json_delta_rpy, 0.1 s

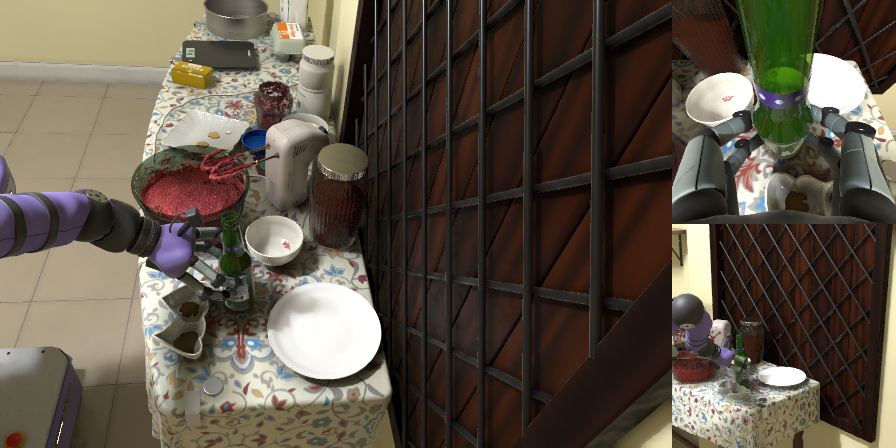R 583 -93 85, 82 3 -57, 4 -100 0, 44, tips 19 -31 146, 18 30 146, -18 31 146, -18 -31 146. Camera 609 -669 769, 17 70 -69, 99 -13 11

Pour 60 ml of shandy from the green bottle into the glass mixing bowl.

{"arm": {"position": {"x": 0.9, "y": 1.4, "z": 7.2}, "rotation": {"roll": -2.0, "pitch": 0.5, "yaw": 1.0}, "grip": 0.24}}
